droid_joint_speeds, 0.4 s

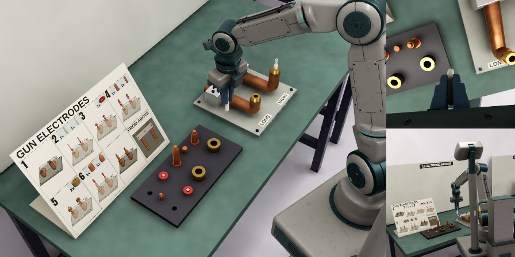R joints 13 19 34 108 -13 57 21, 498 119 1001, 0 0 -100, 11 -99 0, 6. Torso joints 487. Camera -264 745 1979, 55 -37 -75, -58 -82 -3

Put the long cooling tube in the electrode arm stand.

[0.51, -0.01, -0.04, 0.00, 0.01, -0.01, -0.56, 1.00, 0.001]
